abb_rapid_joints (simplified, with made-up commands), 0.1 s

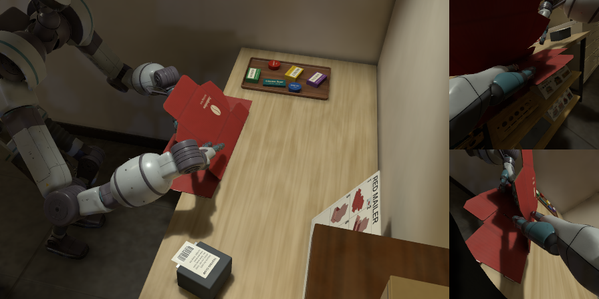R joints 72 31 -15 93 76 -95 -60, 777 -227 835, 18 6 -98, 6 100 8, 60, tips 88 108 107, 49 184 109, 8 194 120. L joints 41 29 -21 129 38 -66 17, 608 48 755, 10 -38 -92, -86 42 -27, 58, tips 89 -108 107, 47 -179 117, 8 -193 122. Torso joints 331. Base. Camera 1061 -1302 1979, -15 72 -67, 97 23 2
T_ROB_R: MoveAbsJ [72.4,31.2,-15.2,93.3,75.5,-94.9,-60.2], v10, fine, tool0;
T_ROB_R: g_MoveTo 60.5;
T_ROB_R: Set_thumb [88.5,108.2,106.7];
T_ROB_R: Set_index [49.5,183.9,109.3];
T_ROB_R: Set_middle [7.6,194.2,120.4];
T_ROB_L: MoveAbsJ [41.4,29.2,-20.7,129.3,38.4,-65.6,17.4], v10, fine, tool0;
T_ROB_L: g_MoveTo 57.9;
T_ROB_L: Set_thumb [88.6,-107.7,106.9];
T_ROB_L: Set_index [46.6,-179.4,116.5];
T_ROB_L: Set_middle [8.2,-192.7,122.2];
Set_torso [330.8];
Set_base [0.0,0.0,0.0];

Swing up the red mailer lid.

T_ROB_R: MoveAbsJ [71.8,30.7,-16.4,92.8,73.9,-93.5,-61.6], v150, fine, tool0;
T_ROB_R: g_MoveTo 59.0;
T_ROB_R: Set_thumb [88.0,107.9,107.1];
T_ROB_R: Set_index [49.2,181.2,113.9];
T_ROB_R: Set_middle [7.7,193.6,120.9];
T_ROB_L: MoveAbsJ [43.0,28.9,-21.4,128.0,39.3,-69.2,18.9], v80, fine, tool0;
T_ROB_L: g_MoveTo 42.8;
T_ROB_L: Set_thumb [88.7,-107.7,106.8];
T_ROB_L: Set_index [46.9,-180.4,114.7];
T_ROB_L: Set_middle [0.3,-179.3,136.6];
